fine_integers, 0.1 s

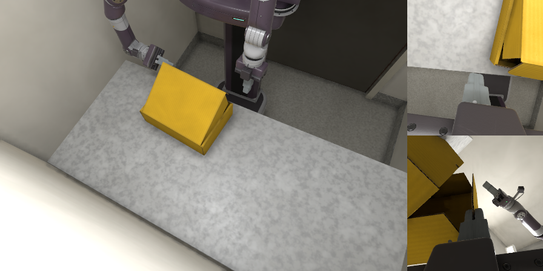R 332 -151 160, 10 99 0, -87 9 48, 2. L 357 197 232, 20 0 -98, -11 -99 -2, 0. Base. Camera 884 362 1047, -33 -25 -91, -45 89 -8
33247,-15089,16042,-8306,15907,14988,214,35673,19674,23194,-31101,1677,-3135,0,0,0,0

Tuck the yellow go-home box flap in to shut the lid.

33305,-15067,15359,-8773,15469,14495,298,35221,16962,24046,-31110,2915,-2335,72,-21,0,0
